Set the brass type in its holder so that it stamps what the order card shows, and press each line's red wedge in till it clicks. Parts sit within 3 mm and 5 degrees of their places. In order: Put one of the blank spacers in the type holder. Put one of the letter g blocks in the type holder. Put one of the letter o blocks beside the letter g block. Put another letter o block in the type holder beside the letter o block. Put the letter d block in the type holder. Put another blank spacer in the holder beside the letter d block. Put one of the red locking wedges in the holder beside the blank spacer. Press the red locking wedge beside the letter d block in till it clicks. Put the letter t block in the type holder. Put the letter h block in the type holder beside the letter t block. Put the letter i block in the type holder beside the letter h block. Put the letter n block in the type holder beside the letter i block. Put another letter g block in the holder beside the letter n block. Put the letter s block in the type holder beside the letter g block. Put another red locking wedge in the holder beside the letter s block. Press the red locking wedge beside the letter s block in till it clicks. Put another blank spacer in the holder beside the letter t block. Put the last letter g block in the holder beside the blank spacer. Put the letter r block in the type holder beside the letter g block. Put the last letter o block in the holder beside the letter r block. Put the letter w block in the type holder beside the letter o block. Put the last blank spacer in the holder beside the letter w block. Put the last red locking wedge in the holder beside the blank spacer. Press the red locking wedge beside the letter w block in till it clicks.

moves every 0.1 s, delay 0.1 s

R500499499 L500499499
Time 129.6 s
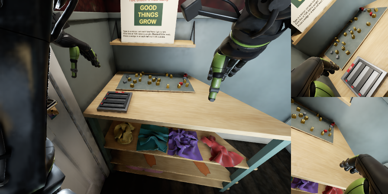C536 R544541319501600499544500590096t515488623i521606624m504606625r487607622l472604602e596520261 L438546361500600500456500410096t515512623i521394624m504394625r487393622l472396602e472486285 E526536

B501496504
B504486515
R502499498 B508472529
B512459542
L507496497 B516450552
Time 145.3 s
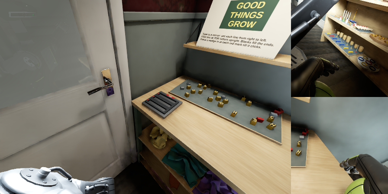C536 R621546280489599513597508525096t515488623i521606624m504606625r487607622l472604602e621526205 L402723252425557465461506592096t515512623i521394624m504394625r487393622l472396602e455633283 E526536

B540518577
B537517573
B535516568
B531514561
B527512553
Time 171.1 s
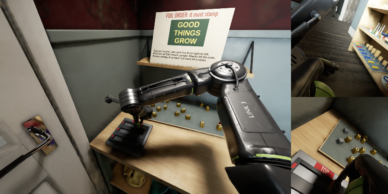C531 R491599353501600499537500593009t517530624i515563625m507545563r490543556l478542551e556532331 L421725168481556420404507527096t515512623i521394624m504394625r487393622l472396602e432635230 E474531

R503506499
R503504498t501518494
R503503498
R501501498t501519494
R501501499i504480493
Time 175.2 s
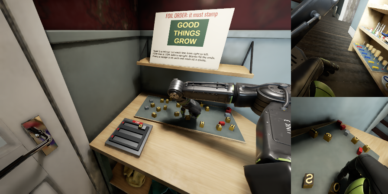C531 R557603373500598520600501496021t515522624i515572625m506543574r490540566l479539559e591545319 L420725168481556420404506527096t515512623i521394624m504394625r487393622l472396602e431635229 E474531

hold
hold
hold
Rt500510500i500490500
Rt500509498i501491498m500500499r500500499l500500499
Rt500503500i500496500m500500501r500500501l501500500
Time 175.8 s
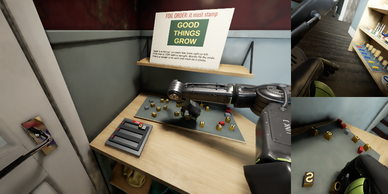C531 R557604373500598520600501497011t515528624i516566625m506543574r490540566l479539559e591545319 L420725169481557420404506527096t515512623i521394624m504394625r487393622l472396602e431635229 E474531

Rt500499500i500499500
Rt501514496i502486496m500500499r500500499l500500499
Rt502528490i504472489m500500497r500500497l500500498
Rt504535485i506466483l501500497
Rm500500497r500500497
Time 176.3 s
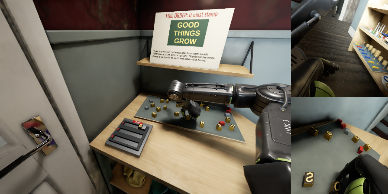C531 R557604373500598520600501497008t514530623i517563625m506543572r490540564l479539557e591545319 L420725168481556420404506527096t515512623i521394624m504394625r487393622l472396602e431635229 E474531

Rm500500497r500500497l501501497
Ri506468484m500500497
Rt505531487i506469486m500500497r500500497l500500498
Rt504529488i505472487m500500497r500500497l500500498
Rt504527490i505474489m500500497l500500498
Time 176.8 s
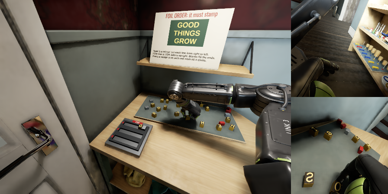C531 R557604373500598520600501497008t515530624i515563625m506543567r490540560l479539554e591545319 L420725169481557420404506527096t515512623i521394624m504394625r487393622l472396602e431635229 E474531

R499493500t503524491i504477490m500500497r500501497l500501498e499494499
R499484500t503523492i503478491m500500497
R492477497500496500500t503522493i504479492m500501498l500501499
R479474493500490500500t503521493m500501498r500501499l500501499
R469477491500485499500m500501499
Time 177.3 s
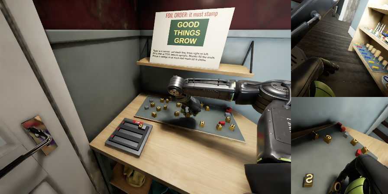C531 R553596372498598520600501503009t515530624i516563625m506544563r490541557l479541551e590541319 L420725169481557420404506527096t515512623i521394624m504394625r487393622l472396602e431635230 E474531

R464484491500483499500m500501499r499501499l500501499
R464490491500482500500t503523492i503478491r499501499
R464493491500481500500t504524491i503476490r499502499e489490504
R464494491500481500500t504525491e486489505
R463496490500482500500i503475490r500501500e486491506
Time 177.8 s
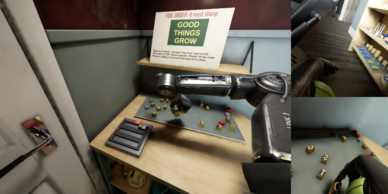C531 R534590367493598518593500536009t516530624i516563625m506545562r490543556l478542550e584536322 L420725169481557420404506527096t515512623i521394624m504394625r487393622l472396602e431635230 E474531

R462498490500482501500i504476490e485494506
R462499491500482501500e485495506
R464498491500482500500e485495506
R465498491500481500500t502524491i504477491e485494505
R465500491500481500500
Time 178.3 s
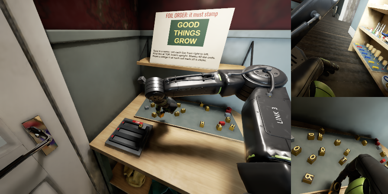C531 R514590362487598515576500565009t516530624i516563625m506545562r490543556l478542550e575533325 L420725169481557420404506527096t515512623i521394624m504394625r487393622l472396602e432635230 E474531

R464501490500482501500
R464502490500482501500
R465502490500482500500
R467503491500483500500e483496504
R468504492500484501500
